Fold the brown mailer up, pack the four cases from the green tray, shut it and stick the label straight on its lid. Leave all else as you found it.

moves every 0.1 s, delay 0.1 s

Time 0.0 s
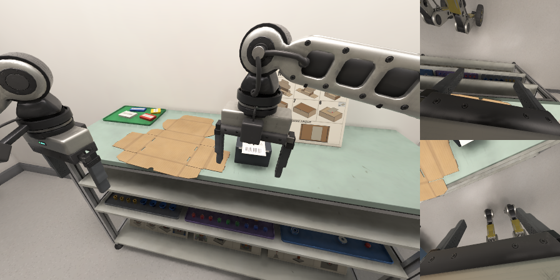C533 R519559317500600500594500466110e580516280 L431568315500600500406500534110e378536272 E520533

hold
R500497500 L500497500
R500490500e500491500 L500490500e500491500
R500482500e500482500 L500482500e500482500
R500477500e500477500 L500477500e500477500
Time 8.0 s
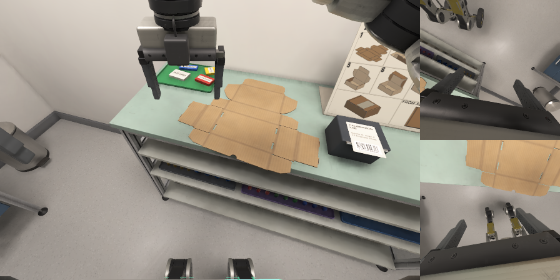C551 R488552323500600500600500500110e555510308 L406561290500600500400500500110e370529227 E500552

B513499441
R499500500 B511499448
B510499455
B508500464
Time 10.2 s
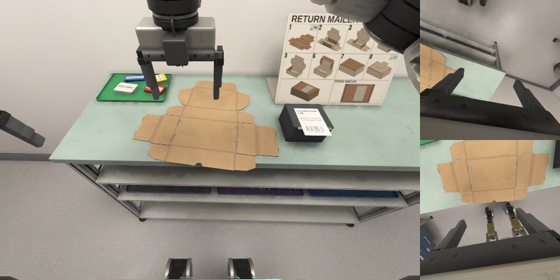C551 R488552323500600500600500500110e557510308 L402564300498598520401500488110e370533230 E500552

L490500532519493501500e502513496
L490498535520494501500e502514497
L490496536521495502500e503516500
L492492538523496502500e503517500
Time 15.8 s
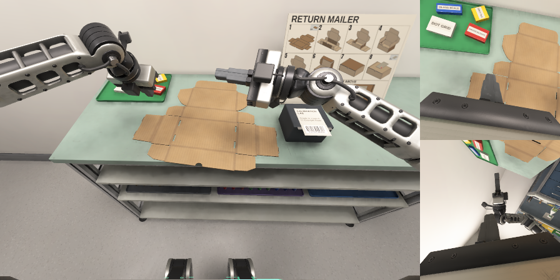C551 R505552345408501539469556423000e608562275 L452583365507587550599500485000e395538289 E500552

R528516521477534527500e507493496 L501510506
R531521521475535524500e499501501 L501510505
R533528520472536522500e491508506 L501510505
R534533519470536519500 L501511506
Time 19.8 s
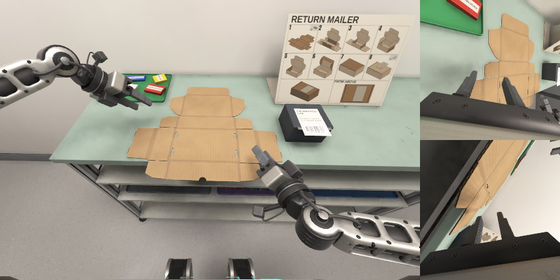C551 R534596318472521594431428495032e616567251 L446587358555578529583451475056e385543276 E500552

R490502460497494538500e505497481 L505488507494513479500
R490504462495494538500e502499487 L507488508494513479500
R490510466493493536500e498504490 L508489510494512478500
R490515475494494528500e495509494 L507492509494511480500
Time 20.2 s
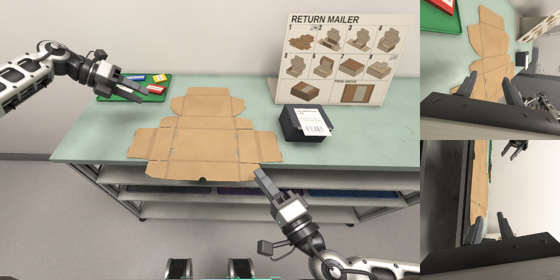C551 R530598300456505590481402496032e619565241 L448581361581558509557425467056e391547283 E500552

R493518489497497515500 L506494507495509485500
R495520499 L505495506497507488500
R496520503 L503496506497506490500
R491516508 L503497504497505492500
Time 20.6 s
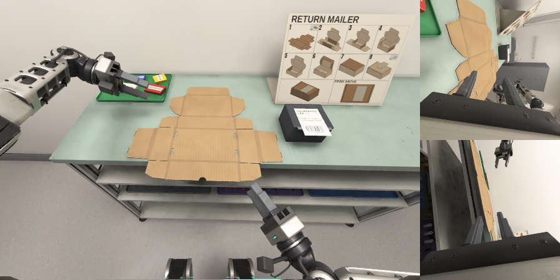C551 R527606296452499588500400500032e616570240 L451579364592538495534412466056e405549294 E500552

R482508520
R475502526 L500500500
R472499525
R477500518
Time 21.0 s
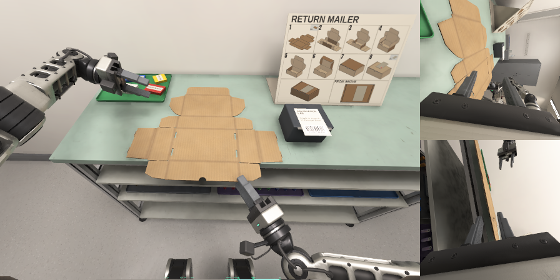C551 R518609304452499588500400499032e610577243 L452578364594533491528410467056e415547300 E500552

R488500508
R497500502499500500468
hold
hold
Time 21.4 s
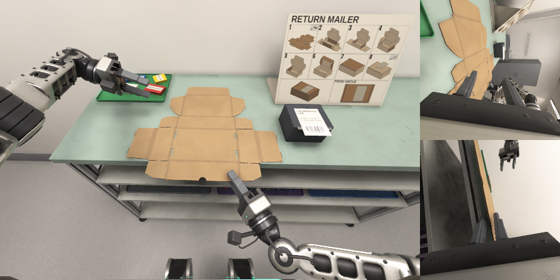C551 R514609308452500588500400500004e605581245 L452578364594533491529410467056e415547300 E500552

hold
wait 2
R498496499500500506500
R496492498500500511500
R494489498500500514500
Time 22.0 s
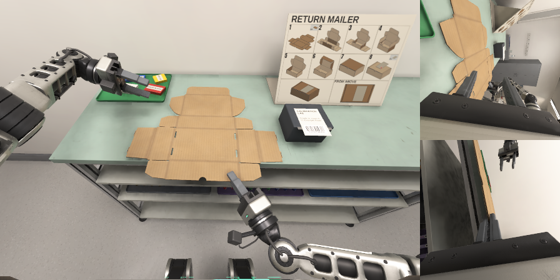C551 R514608308452498588503400500003e605581245 L452578364594533491529410467056e415547300 E500552

R494489499501499514500
R494489499501499514500
R495489499500500514500 L502501500
R496493499500500509500 L515507499
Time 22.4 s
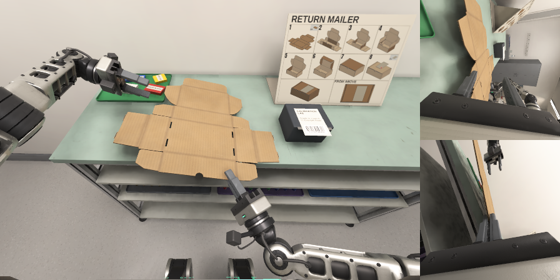C551 R511604307453488587523403499003e603583245 L451578364594533491529410467056e415547300 E500552

L529513497
L536515496500500499500
L536515497
L536515497
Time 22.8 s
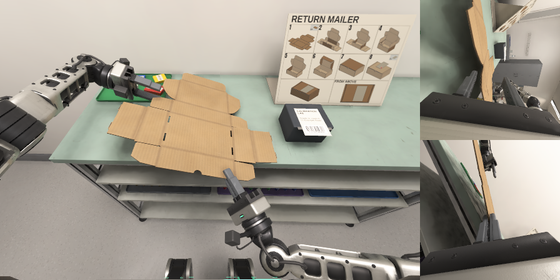C551 R510602307454485587531405499003e601584245 L462582363594533491528410467056e413552297 E500552

L534515496500500500460
L521509498500500500460
L507503500500500500460
R500500500 L501500500500500500477
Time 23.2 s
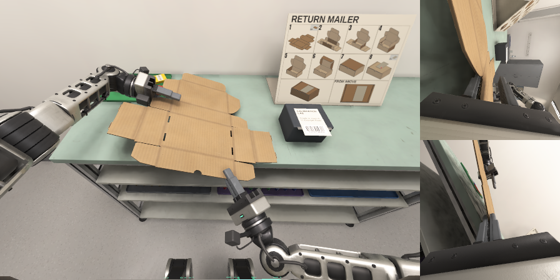C551 R510602307454485587531405499003e601584245 L475588362594533491528410467023e416557297 E500552

hold
hold
R500498500499499501500 L500499500503500500500
R501495501490496501500e511490504 L501493498511503500500
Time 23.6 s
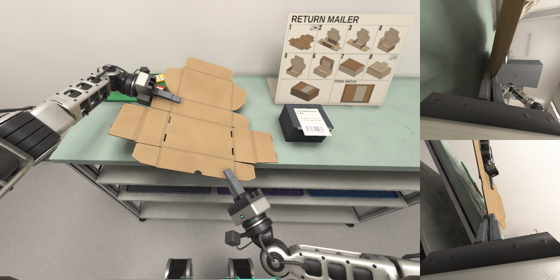C551 R510602307454485587530405500003e602584245 L475588362594532490528409468003e417557297 E500552

R502492502479493502500e520481506 L502487497521506500500
R503490505474492502500e523476508 L503486495528509500500
R503491507474492501500e521474512 L503488495531510499500
R503492508474492501500e518472518 L503490494531510499500
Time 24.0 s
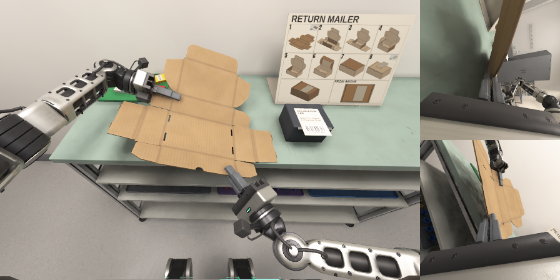C551 R511599308446507584530408526003e609577248 L476583361594535492524421444002e412556295 E500552

R502493509474492501500e516470524 L503491493531511499500
R502494509476493501500e513469527 L502492492533511499500
R502495509477493500500 L502494490534512499500
R501497510477493499500 L501497490533511498500
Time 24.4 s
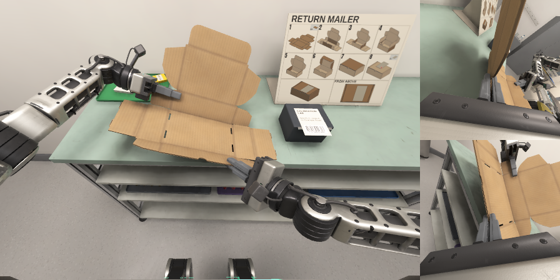C551 R512596311437535569525425561003e616564257 L477579358593537495513456411002e407558291 E500552

R501498510478493499500 L499501491530510497511
R501498510479494499500 L499503495520507498500
R502499511480495498500 L500503498509504499500
R502500512480496497500 L501505500503502500500
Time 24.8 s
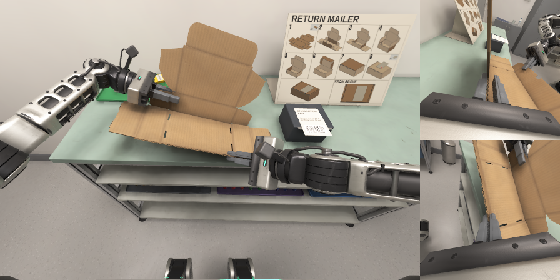C551 R513594314431554548517448584003e619549268 L477579355593536498500497400014e404561287 E500552

R501502513479496494500 L499512501
R501505514479497491500 L497519501500501501500
R502506514479497490500e481483528 L496522501
R503509515475498488500e478500526 L497526501499501502500
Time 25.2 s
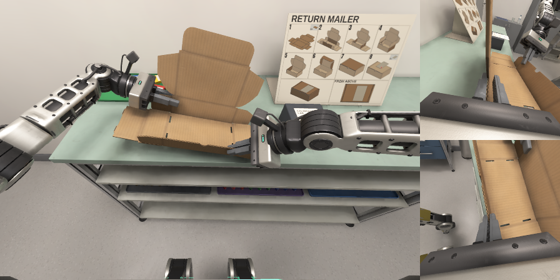C551 R513595319433571524507474596003e614535280 L475584356593536498498500400014e405562287 E500552

R503512518468498486500e466509533 L498534502499500505500
R501511517468499487500 L498534502499500506500
R499506510481500493500 L500521501
L501506499500501501486
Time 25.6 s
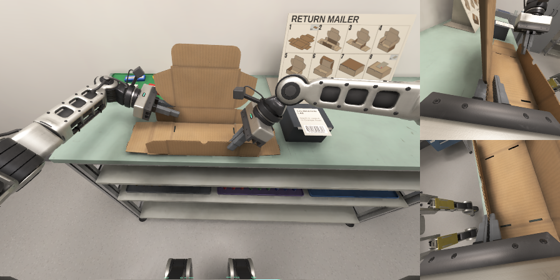C551 R514598324447584486500516599003e602537293 L474596357591541498498500400014e409564288 E500552

hold
hold
hold
hold
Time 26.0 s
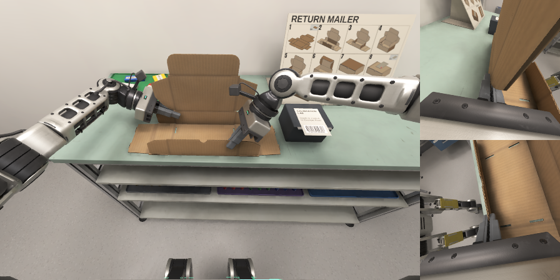C551 R514599325449584483502520598003e600537294 L474598357591542498498500400003e409565288 E500552

hold
R513501494511500498540
R527501487521500498540
R544506484516501499540
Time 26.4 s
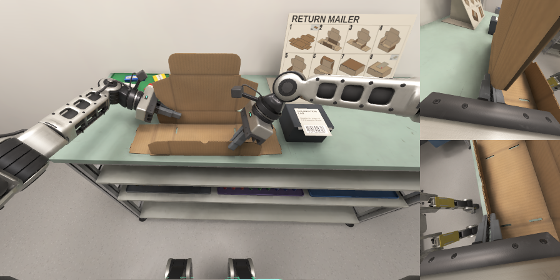C551 R517599324450586492502510600021e602536292 L475598357591541498498499400003e410565288 E500552

R544509491
R523506516
R496497539e482500521
R477493537e474496530
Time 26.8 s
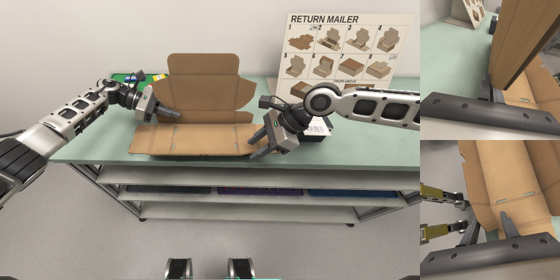C551 R530601326450586501502500600045e614536281 L474598357591542499498500400003e409565288 E500552

R470494521 L501501499
R469499505
R477500497500500500460
R510489503500502501460
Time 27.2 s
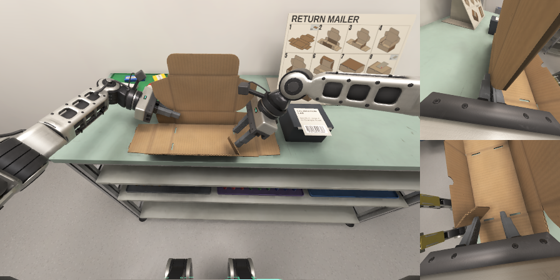C551 R518599333450587501502500600042e604535291 L474598357591541498497500400003e409565288 E500552

R545479516501504502473
R559490530
R554508539
R538513545e490506509
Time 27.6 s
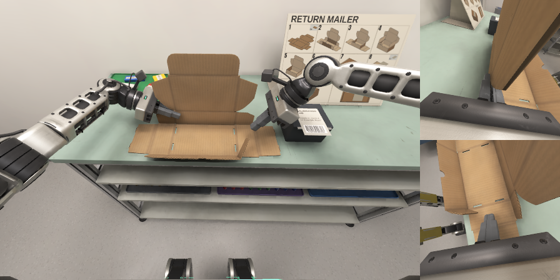C551 R535595342449586503505500600000e609534286 L474598357591541497497500400003e409565289 E500552

R522510546e479505519
R505505541e473505523
R492504531e473505521
R480503516e480502514
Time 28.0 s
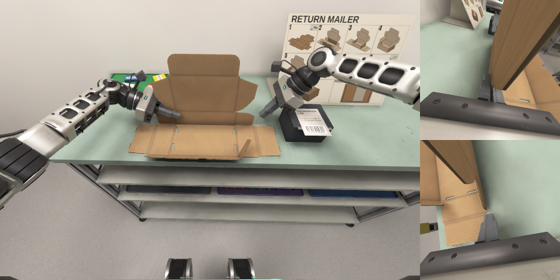C551 R543599359448586502505500600000e602537292 L474598357591541497497499400003e410565288 E500552

R473503502500503499500
R478503488500513499500
R486503477500523499500e523487485
R492503471500528499500e525481483
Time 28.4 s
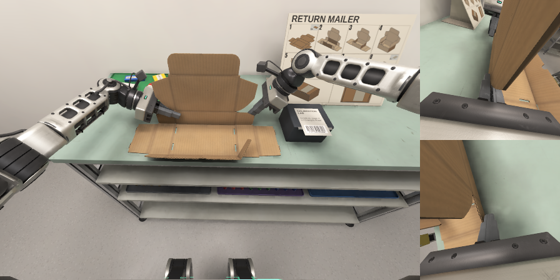C551 R534600358450586509518500598000e598537295 L474598357591542497497499400003e410565288 E500552

R490503471500528499500
R484503478501527502500
R478502486502527504500e500500500
R476501491502526505500e496515502
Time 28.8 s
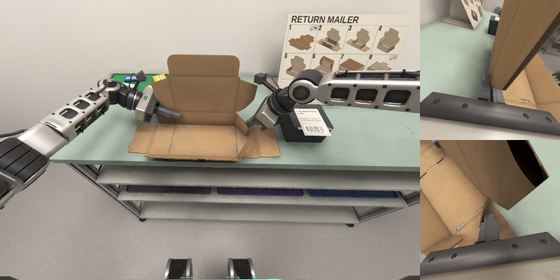C551 R529601348457585530556499583000e606531290 L474598357591542497497500400003e410565289 E500552

R474500499502523504500e488520508
R474500508501520502500
R476499515500516501500
R481499520500513500500
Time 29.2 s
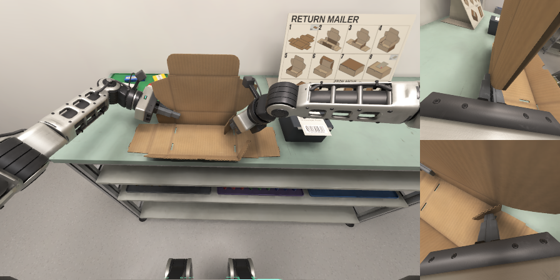C551 R517601349466583544579500561000e601537294 L474598357591542497497500400003e410565289 E500552

R489500516500508500500
R496500507500503500500
R513498494508492493500
R532496482519479484500
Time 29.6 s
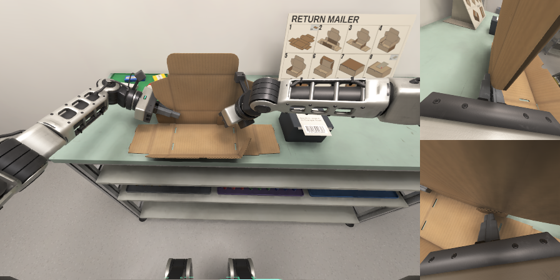C551 R514601353471583548584498554000e593538298 L474598357591541498498500400003e409565288 E500552

R544494474526473478500
R544492470528474475500e539494466
R538492469530480476500e534501465
R533491470531486479500e528510464
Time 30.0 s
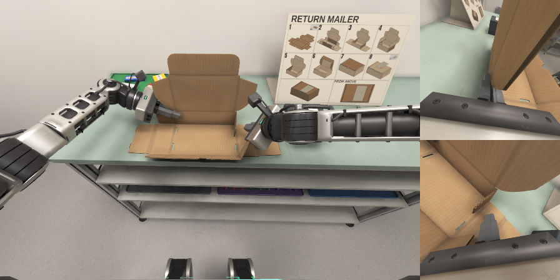C551 R531598342475569568552450569000e608536287 L474598357591542498497500400003e410565288 E500552

R528494469531490481500e522517466
R520499468531494483500e511524475
R513503466531497484500e502530485
R507512468533500482500e486542499 L499497501499500498500
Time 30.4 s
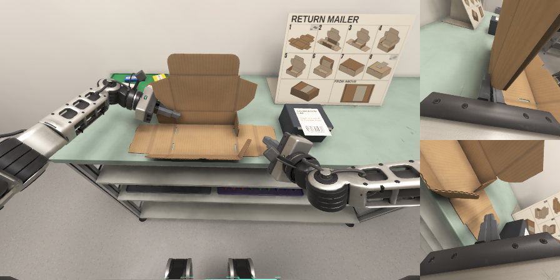C551 R542596328480538590525413543000e618542273 L474598357591542498498500400003e410565288 E500552

R501526473536503478500e468557510 L497492501498500494500
R497525483528503482500e468549509 L496487502498500491500
R497513495514502492500e483526501 L496487501498500490500
R499504518e497506499 L497490500499500492500
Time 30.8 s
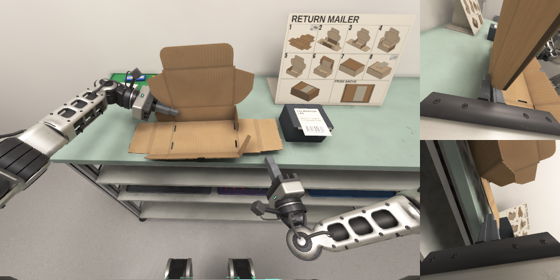C551 R543604319488501599500400501000e608561274 L473594357594533497498497400003e410565289 E500552

R501500541 L499496500
R502494540 L502505501500500503500
R502487519499501500500 L505513501501500509500
R495483502499503500500 L505514500501500511500
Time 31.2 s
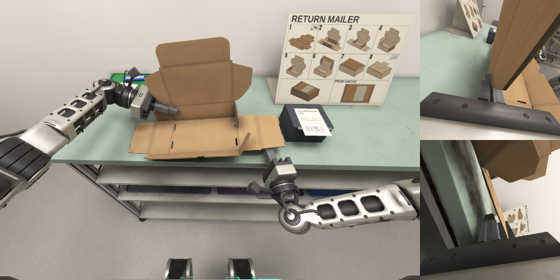C551 R543603332489500599500400500000e607561276 L473594357594533496498495400003e411565289 E500552

R482481498500506500500 L503512499501500510500
R470486498500507500500 L501507500501500507500
R465494497500507500540e465522518
R467495497500506500540e465519517
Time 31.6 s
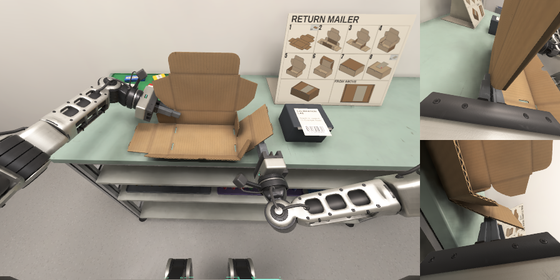C551 R535597331497500600500400500000e603564279 L474598357591542496498496400003e410564289 E500552

R472491498500504500540
R482489506500502500517 L500501500500501501500
R492492519500500500510 L500501499500502500500
R498494530500500497500 L500501498501504500500
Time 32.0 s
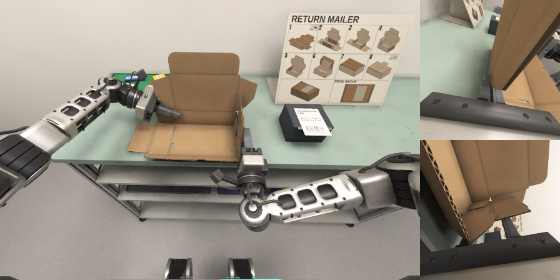C551 R525593333502500600500400500050e591569285 L474598357591542495497496400003e411564290 E500552

R499495537500500492500e497486513 L502500496500506500500
R497497531498499481500e494484515 L502500496500506500500
R494498516495499467500e492484516
R492502504491497459500e491483516
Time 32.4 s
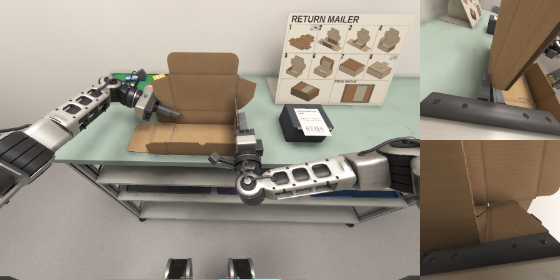C551 R524591345502502600480402503050e590564289 L473598358591542494494497400003e412563291 E500552

R491508502486496457493e491482516
R493515501482494460500e492481514
R495518500479492463490e494480513
R498518499478490465500e496477512
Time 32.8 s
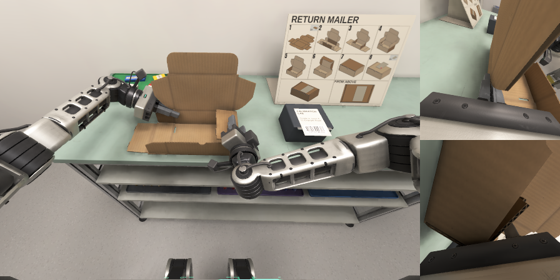C551 R520594345501522598428433516036e587557296 L473598358591542494494497400003e412563291 E500552

R499518498478488467496e497474512
R503518496477485468500
R507517495477483469497
R508512497482488479500 L502500496499504501500
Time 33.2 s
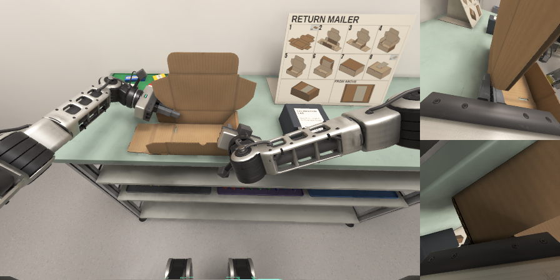C551 R520600344501550586403480513029e586546301 L474598357591542493494497400003e412563291 E500552

R506505501491497494500
R505502503497502502500
R505501503499502502471
R504501502500502500500
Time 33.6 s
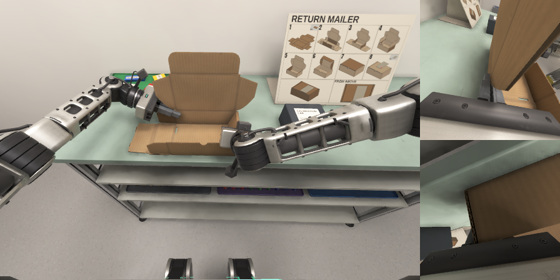C551 R520601343500560580401490508022e587540301 L474598357591542493494497400003e412563291 E500552

R504502502
hold
hold
hold
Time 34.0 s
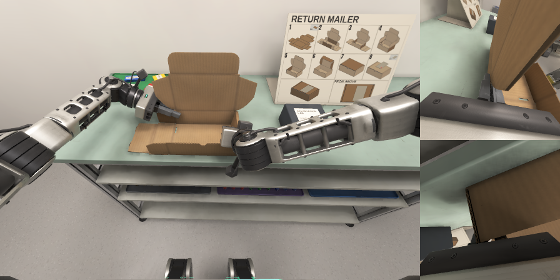C551 R521601343500560580401489508014e588540301 L474598358591542493494497400003e412563291 E500552

hold
hold
hold
hold
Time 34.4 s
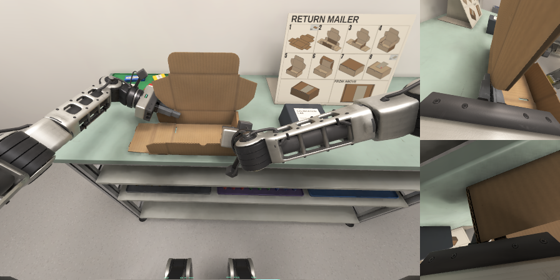C551 R521601343500559580401489508014e587540301 L474598358591542493494497400003e412563291 E500552

R502504502499496491500
R502504502499490484500
R502505501498488481500
R502504501499487482500
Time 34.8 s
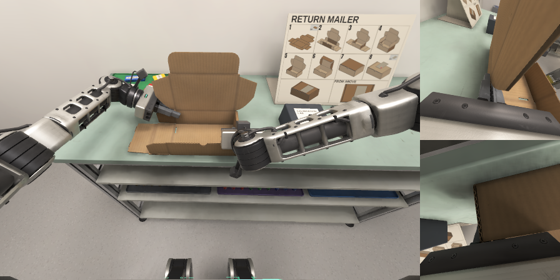C551 R521601343501560580400503499009e586538302 L474598357591542493494497400003e412563291 E500552

R502504500499486481500
R502504500499487481500
R501504500500490486500
R501504500500494492514
